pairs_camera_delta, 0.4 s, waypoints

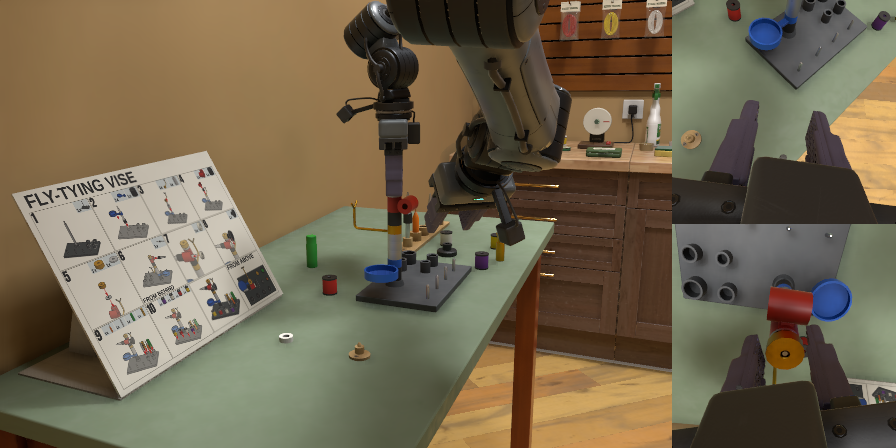R 105 -67 1186, 3 97 24, -11 24 -96, 37. L 161 -6 939, -15 44 88, 98 -7 21, 42. Base. Camera 424, -3 -97 -24

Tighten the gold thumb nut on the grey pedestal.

R: position x=+0 y=+0 z=+0 rotation rx=+0.0 ry=+0.1 rz=+0.0 grip=-11 | base forward=+0 left=+0 turn_left=+0.0
